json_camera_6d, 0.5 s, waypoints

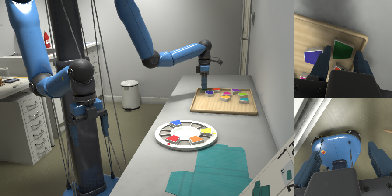R -187 129 855, 6 94 32, -83 23 -51, 94. L 328 -71 1474, 6 94 32, 18 -33 93, 46. Camera 474, -6 -94 -32
{"right": {"position": [-0.187, 0.129, 0.855], "rotation": [0.553, 0.237, -0.798, -0.831, 0.228, -0.508], "gripper": 0.094}, "left": {"position": [0.328, -0.071, 1.474], "rotation": [-0.983, -0.006, 0.184, 0.176, -0.329, 0.928], "gripper": 0.046}}

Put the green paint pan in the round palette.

{"right": {"position": [-0.187, 0.128, 0.855], "rotation": [0.553, 0.237, -0.799, -0.831, 0.228, -0.508], "gripper": 0.094}, "left": {"position": [0.330, -0.054, 1.479], "rotation": [-0.983, -0.005, 0.185, 0.176, -0.330, 0.928], "gripper": 0.056}}
